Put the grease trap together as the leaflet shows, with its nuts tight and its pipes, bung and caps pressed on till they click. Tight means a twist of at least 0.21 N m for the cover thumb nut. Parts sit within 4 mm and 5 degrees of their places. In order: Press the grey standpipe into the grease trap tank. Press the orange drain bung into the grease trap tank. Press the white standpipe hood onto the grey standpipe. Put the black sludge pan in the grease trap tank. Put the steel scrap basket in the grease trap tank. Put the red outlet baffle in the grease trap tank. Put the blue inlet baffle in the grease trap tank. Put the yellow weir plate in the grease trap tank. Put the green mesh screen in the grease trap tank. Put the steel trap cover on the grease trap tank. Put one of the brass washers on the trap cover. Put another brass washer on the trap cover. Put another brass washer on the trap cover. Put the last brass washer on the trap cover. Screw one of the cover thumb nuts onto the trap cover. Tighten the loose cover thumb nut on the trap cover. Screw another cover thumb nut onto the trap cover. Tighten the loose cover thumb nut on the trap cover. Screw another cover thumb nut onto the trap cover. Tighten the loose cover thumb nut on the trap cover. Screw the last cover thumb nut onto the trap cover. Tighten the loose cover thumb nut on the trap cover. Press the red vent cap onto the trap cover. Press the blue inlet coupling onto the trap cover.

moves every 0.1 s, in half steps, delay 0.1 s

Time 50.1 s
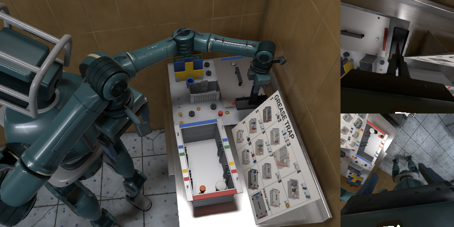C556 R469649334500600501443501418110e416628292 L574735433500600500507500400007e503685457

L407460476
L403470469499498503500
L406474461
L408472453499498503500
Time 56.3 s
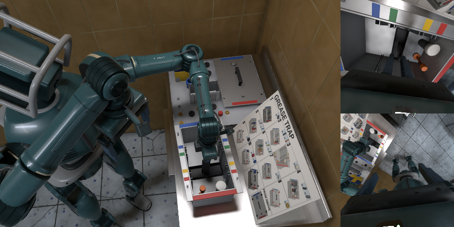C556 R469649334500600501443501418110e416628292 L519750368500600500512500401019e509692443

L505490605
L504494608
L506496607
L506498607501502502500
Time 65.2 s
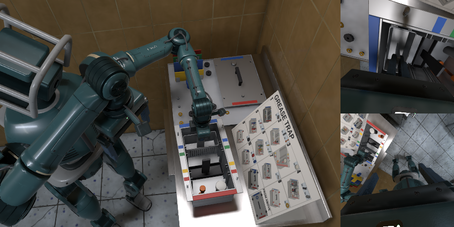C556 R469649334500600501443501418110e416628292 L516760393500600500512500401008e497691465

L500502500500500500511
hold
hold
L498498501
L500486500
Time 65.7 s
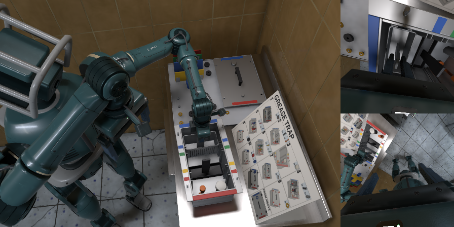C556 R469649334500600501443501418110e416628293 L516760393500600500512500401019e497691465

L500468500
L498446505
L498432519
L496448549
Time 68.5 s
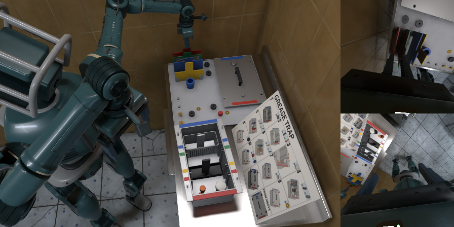C556 R469649334500600501443501418110e416628292 L507745518499600503507503400019e438668495

L499500507
L501500502
hold
hold
hold
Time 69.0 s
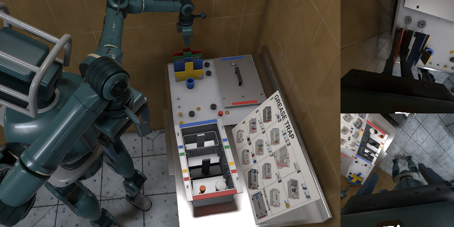C556 R469649334500600501443501418110e416628292 L507745520499600503507503400019e439669495

L499514498502502499500
L499530498
L499544498500502500500
L500548500500502500500
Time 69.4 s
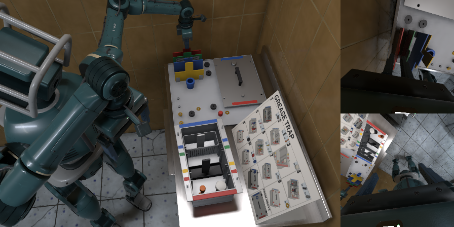C556 R469649334500600501443501418110e416628292 L507750519499600504506504400019e439670495

L500540500
L500528500
L500514500
L500508500
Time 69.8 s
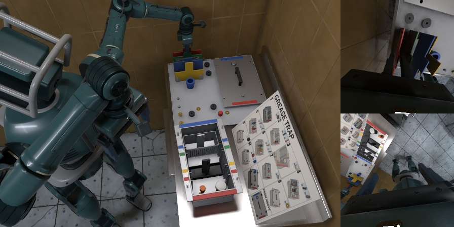C556 R469649334500600501443501418110e416628292 L507758519499600504505504400019e441672495

hold
hold
L498500501500500500481
hold
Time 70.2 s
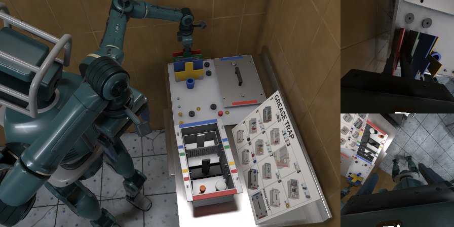C556 R469649334500600501443501418110e416628292 L507758519499600504505504400019e442673495

hold
hold
L500496500
L500484500
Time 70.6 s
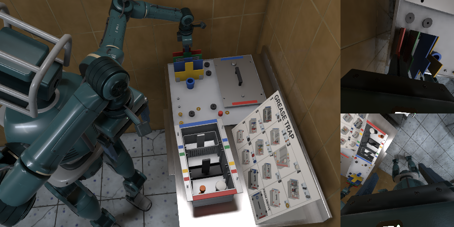C556 R469649334500600501443501418110e416628292 L507758519499600504505504400003e441673495

L500466500
L500436500
L502410499
L499396498
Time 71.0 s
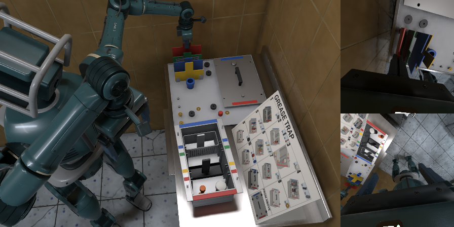C556 R469649334500600501443501418110e416628292 L507747519499600504505504400002e439670495

L498394496
L500398487
L503416471
L506446438e487486496
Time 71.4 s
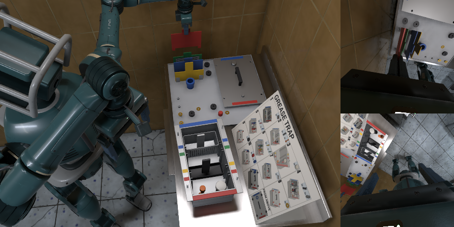C556 R469649334500600501443501418110e416628292 L507725517500600504505504400002e435662493

L509474408e487490496
L510490393
L510494389497498499500
L511496386
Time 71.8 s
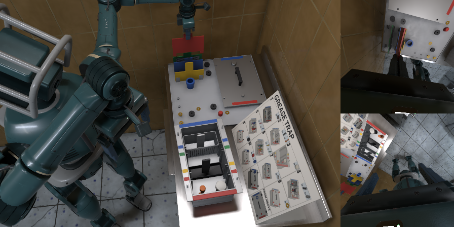C556 R469649334500600501443501418110e416628293 L509719497499600504506504400002e433659492

L511496386
L510496389
L510496389498498501500
L511496391
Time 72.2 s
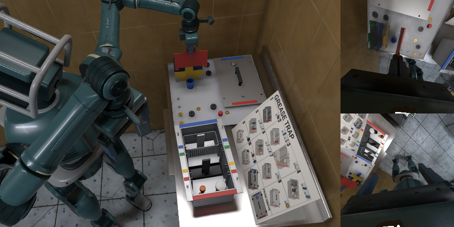C556 R469649334500600501443501418110e416628293 L511718473500600504507504400002e437657492

L510496389e555510498
L508496390e563516497
L510494389e575522493
L510496389498498501500e586530487
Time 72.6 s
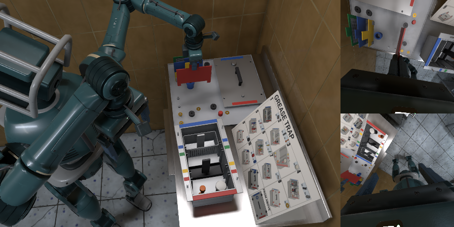C556 R469649334500600501443501418110e416628292 L513717448500600503507503400002e449658491

L511496391e594542481
L511496391e603558472
L510496389e614578455
L509496392
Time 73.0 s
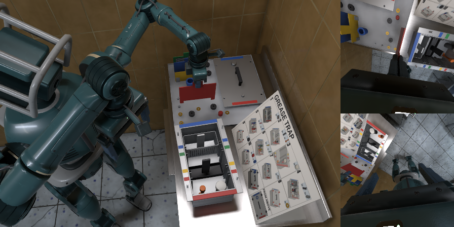C556 R469649334500600501443501418110e416628292 L515716424500600502508502400002e470668486

L509496392497498499500
L510496389e601584399
L510498389500498500500e583544399
L510502389e568512404
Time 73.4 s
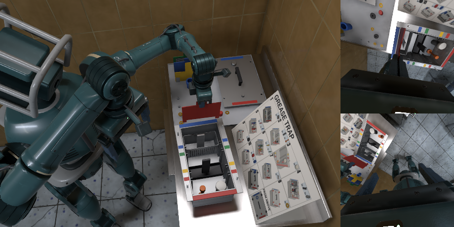C556 R469649334500600501443501418110e416628292 L517715403500600501510501400002e495689469

L508508390e554496409
L509510392497500499500e543484417
L508512390e536476416
L510514389497498499500e530468410
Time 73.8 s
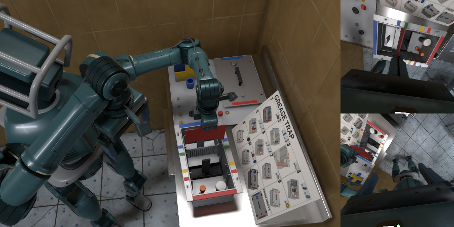C556 R469649334500600501443501418110e416628293 L519717375500600502510502401002e508688447

L511514391e524462416
L510512402e516476418
L508510419e509494430
L504516451
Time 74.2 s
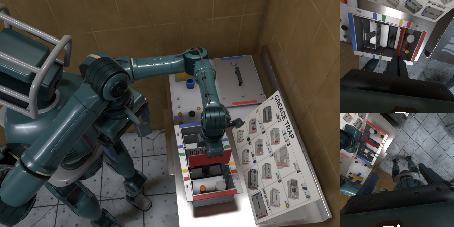C556 R469649333500600501443501418110e416628292 L521719353501600502511502401002e513682428

L501522479
L502518495
L502508499498500501500
L500504500
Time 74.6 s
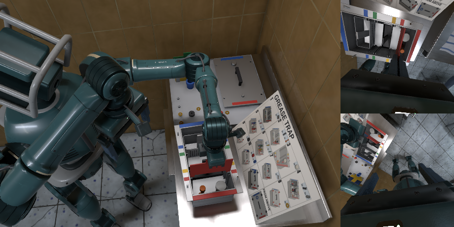C556 R469649334500600501443501418110e416628292 L521722348501600501511501401002e514683422

hold
hold
hold
L498512501498498501500
L498524501
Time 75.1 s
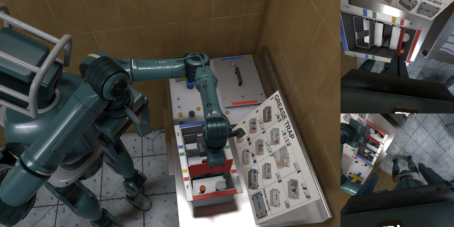C556 R469649334500600501443501418110e416628292 L521723348500600500511500401002e513683422

L501530502
L503530501499498498500
L500534500
L500534500
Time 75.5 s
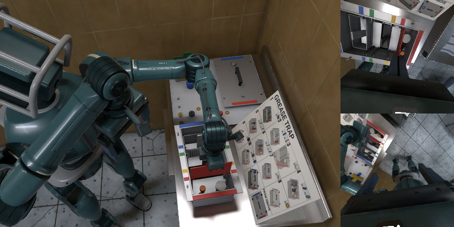C556 R469649334500600501443501418110e416628292 L521730348501600499513499401002e513686423

L500550500
L500568500
L500580500
L500582500e496530500
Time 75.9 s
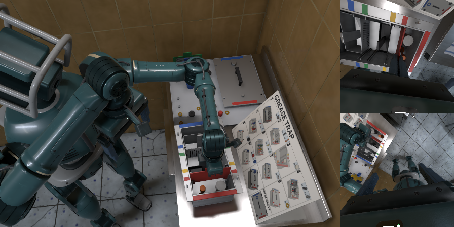C556 R469649334500600501443501418110e416628292 L521740348500600499513499401002e513691424

L500572500e496522497
L500556500
L500542500
L500528500
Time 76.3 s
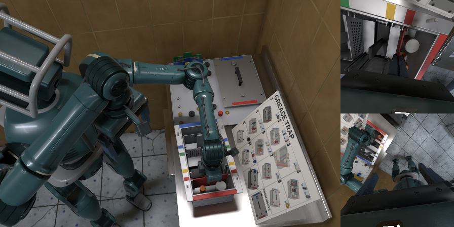C556 R469649334500600501443501418110e416628292 L521757348500600499513499401002e512697424

L500512500
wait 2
L500504500
L500502500500500500514
L500502500500500500512
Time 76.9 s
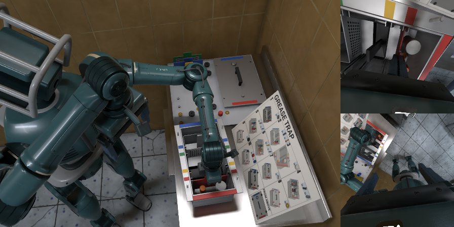C556 R469649334500600501443501418110e416628292 L521759348500600499513499401002e511698424

hold
hold
L500496500
L500484500
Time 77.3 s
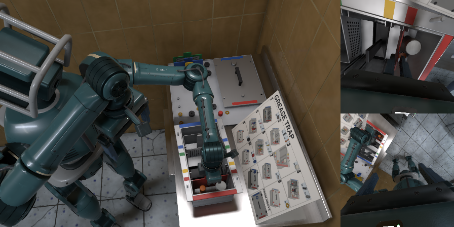C556 R469649334500600501443501418110e416628292 L521759348500600499513499401014e511698424

L499470503
L497450513
L497440529
L494456559
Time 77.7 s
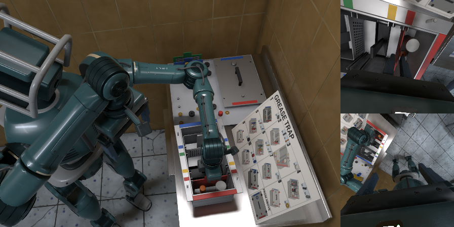C556 R469649334500600501443501418110e416628292 L521753349500600499513499401014e512696425

L493480587500500500505
L491494601501502502500
L489498605
L489500605
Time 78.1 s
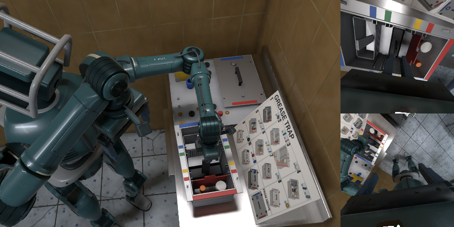C556 R469649334500600501443501418110e416628292 L520746367501600499512499401019e509693442

L490500607
L491498604503502501500
L490500607
L490500607
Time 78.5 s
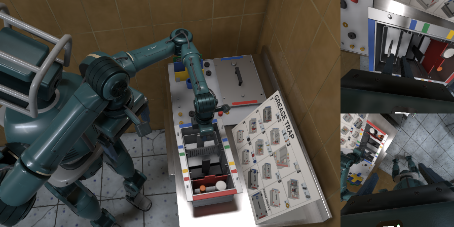C556 R469649334500600501443501418110e416628292 L517746390500600500511500401019e499688463

L490500607
L491498604500502500500
L491498604
L491500604503502501500e418470551
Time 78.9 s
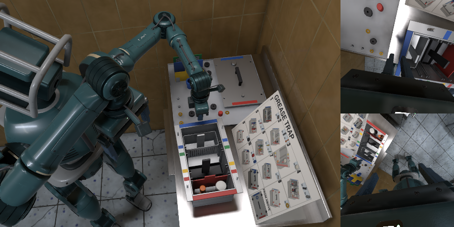C556 R469649334500600501443501418110e416628292 L515746413500600500510500401019e482681481

L489500605e416476543
L490498607
L491498606
L491500604
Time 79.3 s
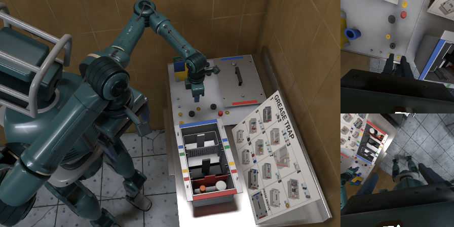C556 R469649334500600501443501418110e416628292 L513746437500600501509501400019e463674491

L491500606503502501500
L491500604
L490498607502502499500e443492507
L491498604
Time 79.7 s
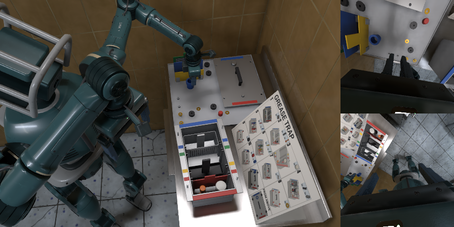C556 R469649334500600501443501418110e416628292 L511746460500600502508502400019e448668494

L491498606
L491500604
L490500602503502501500
L492498590
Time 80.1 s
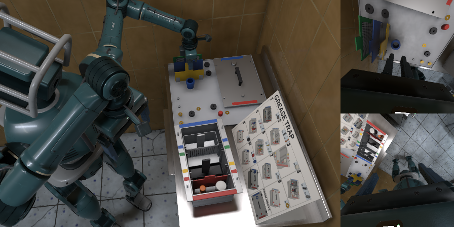C556 R469649334500600501443501418110e416628292 L509745483500600502508502400019e438667494

L492498572
L496500549
L498500530
L499500516
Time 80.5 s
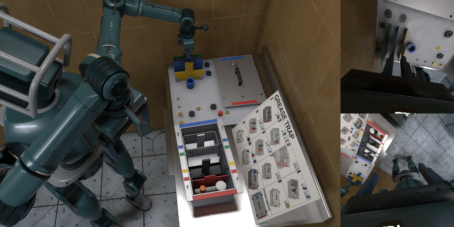C556 R469649334500600501443501418110e416628292 L508745500500600503507503400019e436667495

L499500507
hold
L500500500
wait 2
L500514500
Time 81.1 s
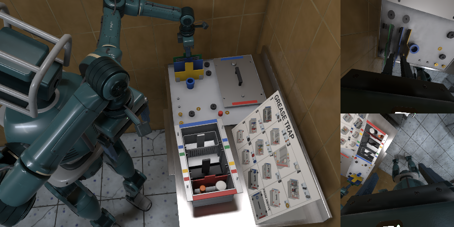C556 R469649334500600501443501418110e416628292 L508745502500600503507503400019e436667495

L503532501500502500500
L504544500e513518503
L502548499503502501500e513520503
L500540500503500501500e512510501
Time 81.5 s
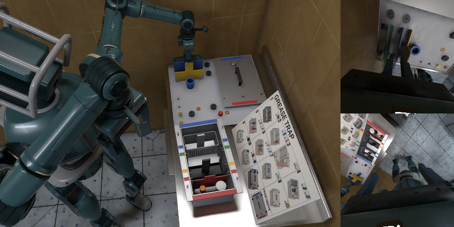C556 R469649334500600501443501418110e416628292 L508751502500600503506503400019e438669495

L500528500e507508501
L500516500e503508501
L500508500e504500500
L500504500
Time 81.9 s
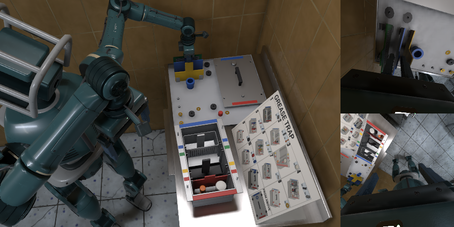C556 R469649334500600501443501418110e416628292 L508758502499600504506504400019e439672495

hold
hold
L500500500500500500481
hold
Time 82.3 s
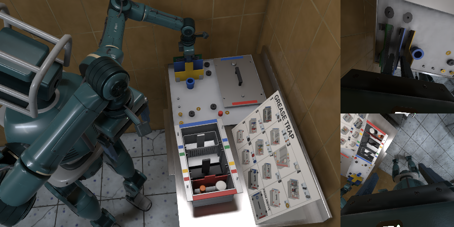C556 R469649334500600501443501418110e416628292 L508758502499600504506505400019e440671495

hold
hold
L500498500
L500486500
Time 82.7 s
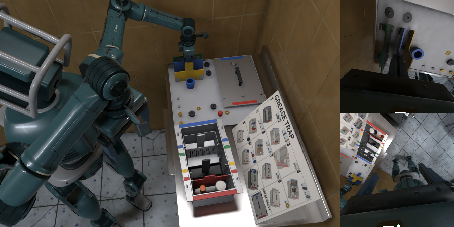C556 R469649334500600501443501418110e416628292 L508758502499600504506504400003e440671495

L500468500
L498440501
L498416501
L500404500
